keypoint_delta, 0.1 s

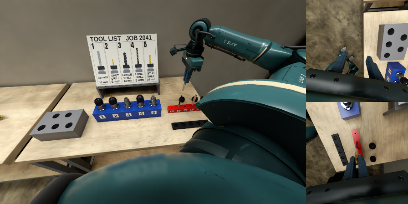R 168 289 440, 0 100 0, -11 0 99, 9. L -502 281 102, 0 100 0, 17 0 99, 50. Base. Head -40 46. Camera 1333, 0 72 70, 100 0 0

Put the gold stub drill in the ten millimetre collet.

R453501496499500508501500492 L500500500500500500500500500 B500500500 E500500
